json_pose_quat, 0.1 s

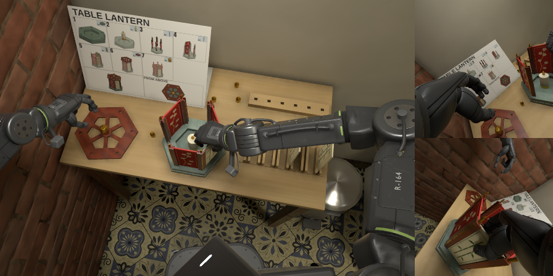R 449 -3 178, 5 2 -100, 53 85 4, 24, tips 13 21 104, 18 58 106, 4 57 106, -10 56 102, -23 59 92. L 532 299 260, 3 -27 -96, -88 45 -15, 30, tips 12 -18 105, 20 -60 105, 6 -61 105, -8 -34 55, -18 -33 50. Base. Camera 151 25 1063, 34 -3 -94, -9 -100 0
{"right": {"position": [0.449, -0.003, 0.178], "rotation": [0.022, 0.276, 0.961, 0.014], "gripper": 0.024, "thumb": [0.013, 0.021, 0.104], "index": [0.018, 0.058, 0.106], "middle": [0.004, 0.057, 0.106], "ring": [-0.010, 0.056, 0.102], "little": [-0.023, 0.059, 0.092]}, "left": {"position": [0.532, 0.299, 0.260], "rotation": [0.058, 0.510, -0.849, 0.126], "gripper": 0.030, "thumb": [0.012, -0.018, 0.105], "index": [0.020, -0.060, 0.105], "middle": [0.006, -0.061, 0.105], "ring": [-0.008, -0.034, 0.055], "little": [-0.018, -0.033, 0.050]}, "base": [0.000, 0.000, 0.000]}

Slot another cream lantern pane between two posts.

{"right": {"thumb": [0.013, 0.020, 0.104], "middle": [0.004, 0.057, 0.105], "ring": [-0.010, 0.058, 0.102]}, "left": {"gripper": 0.029, "thumb": [0.012, -0.019, 0.105], "ring": [-0.008, -0.033, 0.055]}}
